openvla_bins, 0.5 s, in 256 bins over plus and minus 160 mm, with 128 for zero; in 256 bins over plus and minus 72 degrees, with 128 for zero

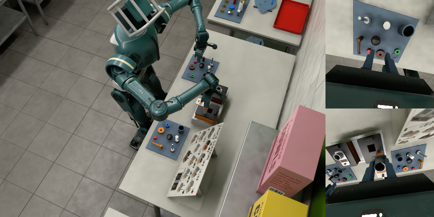R 245 -32 1680, 2 51 86, -40 79 -46, 28. L 248 -332 2017, 2 51 86, -40 79 -46, 30. Base. Camera 1679, -2 -51 -86

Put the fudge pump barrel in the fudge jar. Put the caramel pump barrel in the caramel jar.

151 116 138 128 128 128 0 114 119 186 128 128 128 70 128 128 128
